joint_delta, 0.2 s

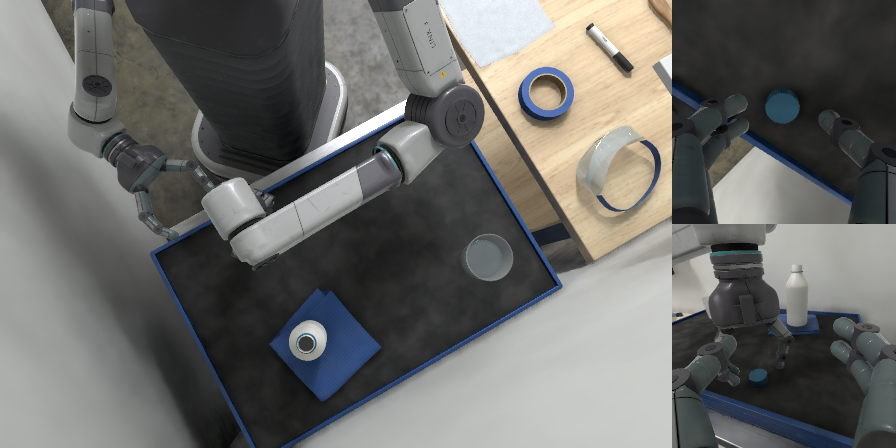R joints -4 7 -28 120 64 -42 37, 457 87 136, 42 91 -3, 91 -42 0, 87, tips 0 -53 145, 12 52 147, -12 52 147. L joints 39 42 -47 101 -125 99 35, 447 189 36, 0 0 -100, 99 -12 0, 64, tips 0 41 145, 12 -41 147, -12 -41 147. Torso joints 415. Camera 537 373 1112, -13 -3 -99, -27 96 0

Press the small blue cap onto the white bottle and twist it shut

R500500500500500500500501t500500501i500500500m500500500 L489498492489489479496493t500497500i500505500m500505500
